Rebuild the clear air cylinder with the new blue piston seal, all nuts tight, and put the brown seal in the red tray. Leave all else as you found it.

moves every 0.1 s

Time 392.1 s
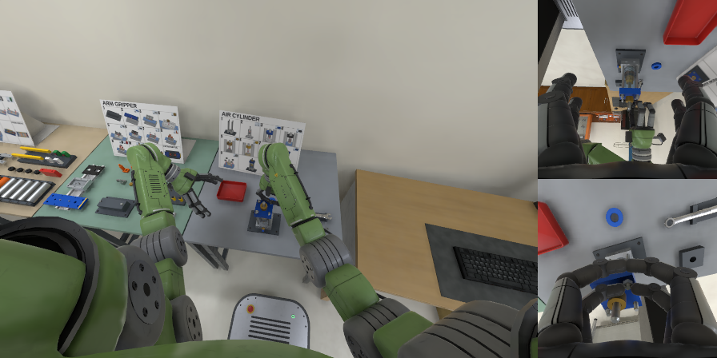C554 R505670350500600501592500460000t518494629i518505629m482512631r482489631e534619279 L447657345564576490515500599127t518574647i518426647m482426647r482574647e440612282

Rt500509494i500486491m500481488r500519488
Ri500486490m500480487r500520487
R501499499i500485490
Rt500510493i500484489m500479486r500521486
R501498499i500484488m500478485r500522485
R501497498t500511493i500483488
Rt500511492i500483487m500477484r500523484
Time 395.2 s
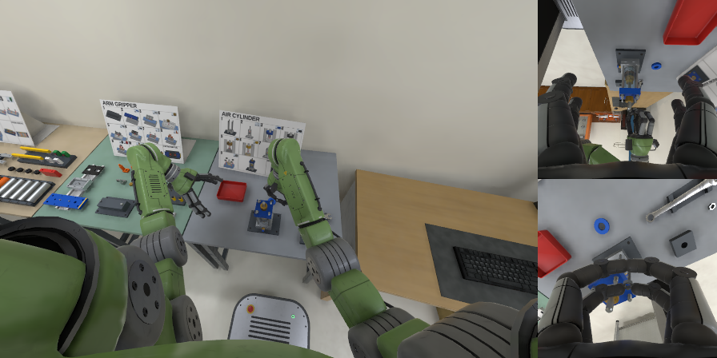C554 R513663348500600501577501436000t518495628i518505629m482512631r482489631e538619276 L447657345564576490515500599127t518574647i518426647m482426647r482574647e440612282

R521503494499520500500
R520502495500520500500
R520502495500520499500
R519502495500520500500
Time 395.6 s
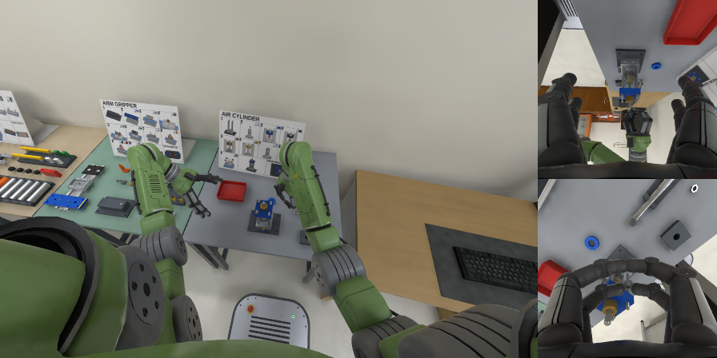C554 R520664346500600501558501419000t518495628i518505629m482512631r482489631e541622273 L447657345564576490515500599127t518574647i518426647m482426647r482574647e440612282

R520503494500520500500
R520503494500520500500
R521502494499520500500
R520502495499520500500
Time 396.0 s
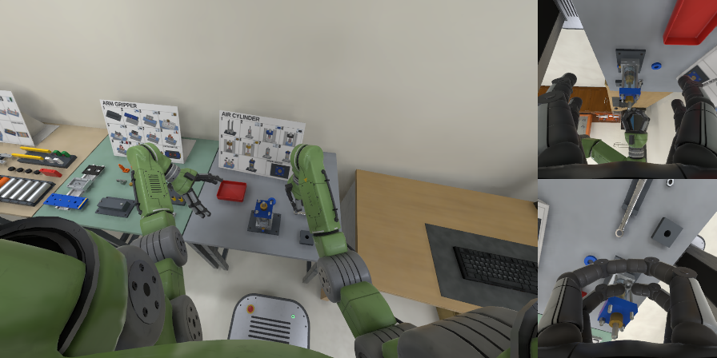C554 R529666344499600500529501404000t518495628i518505629m482512631r482489631e545624271 L447657345564576490515500599127t518574647i518426647m482426647r482574647e440612282

R520503495500520500500
R519504494500520499500
R517505492500521499500
R514507492500520500500
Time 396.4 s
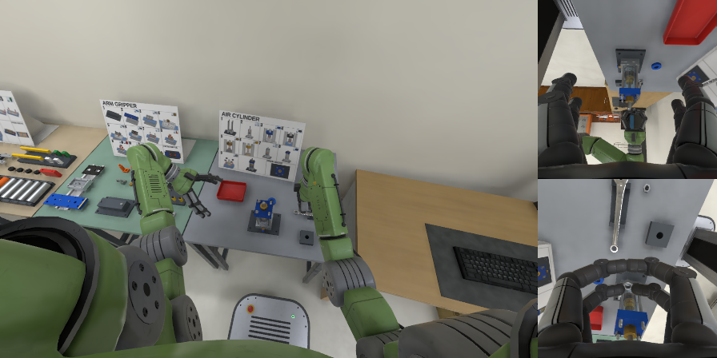C554 R537667342500600500500500400000t518495628i518505629m482512631r482489631e547627268 L447657345564576490515500599127t518574647i518426647m482426647r482574647e440612282

R513509491500520500500
R512510490500520500500
R512510490500520500500
R511510490500520500500
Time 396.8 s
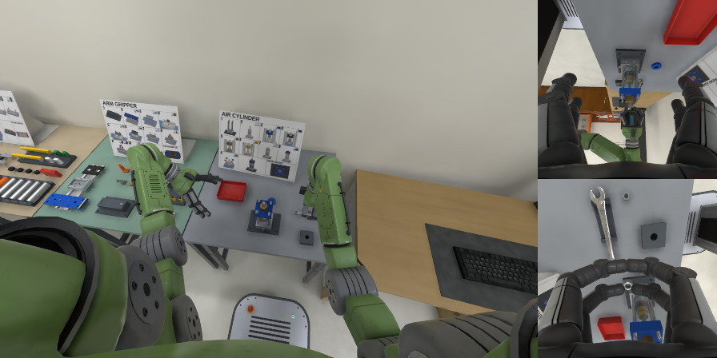C554 R542672338500600501471500404000t518495628i518505629m482512631r482489631e549630264 L447657345564576490515500599127t518574647i518426647m482426647r482574647e440612282

R512510490499520500500
R512510491499520500500
R512510491500520500500
R512510491500520500500
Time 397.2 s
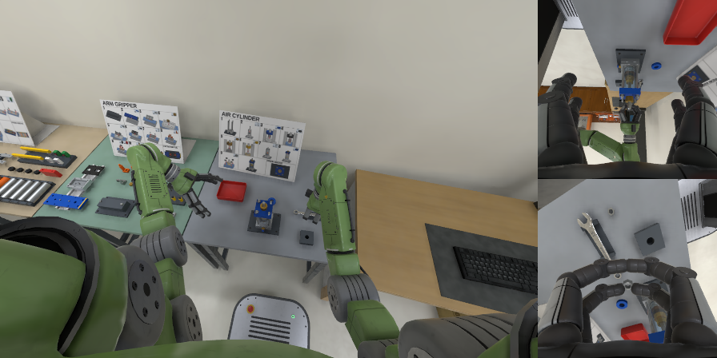C554 R546676335500600500445500417000t518495628i518505629m482512631r482489631e550634260 L447657345564576490515500599127t518574647i518426647m482426647r482574647e440612282

R512510490500520500500
R512510491500520500500
R511510491500520500500
R511510491500520500500
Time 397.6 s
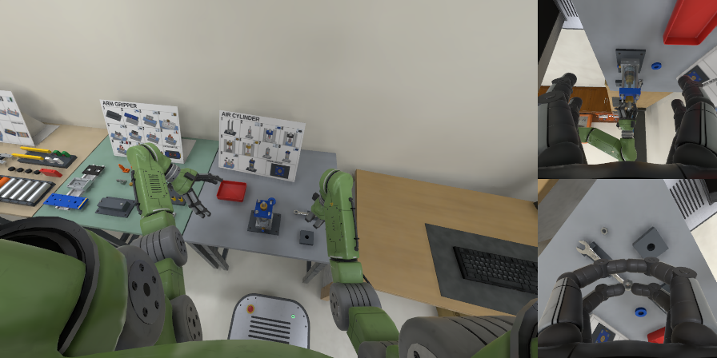C554 R550680332500600500425500434000t518495628i518505629m482512631r482489631e551637256 L447657345564576490515500599127t518574647i518426647m482426647r482574647e440612282

R512510491500520500500
R512510490500520500500
R512510490500521500500
R512510491500520500500
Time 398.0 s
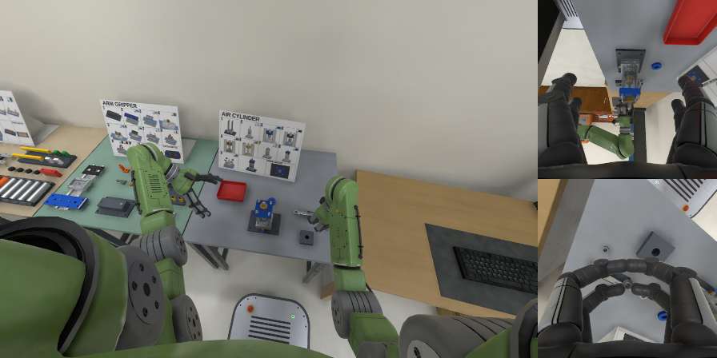C554 R556685328499600500408499462000t518495628i518505629m482512631r482489631e552639252 L447657345564576490515500599127t518574647i518426647m482426647r482574647e440612282

R512510491500520500500
R511510491500520500500
R511510490500520499500
R511510491500520499500
